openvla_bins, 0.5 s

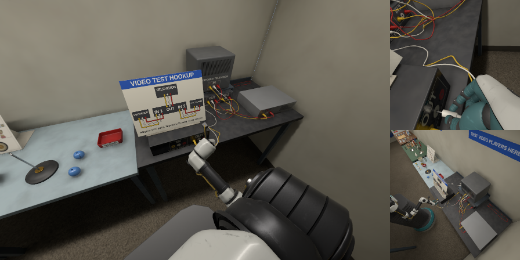R 41 76 784, -49 6 87, 87 0 49, 0, tips 16 36 124, 16 57 125, 7 45 65, -10 42 58, -21 41 52. Base. Head -38 45. Camera 669, 1 -69 -73

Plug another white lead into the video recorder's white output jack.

128 127 129 128 128 128 0 128 128 128 128 128 128 128 128 128 128 128 128 128 128 128 128 128 128 128 128
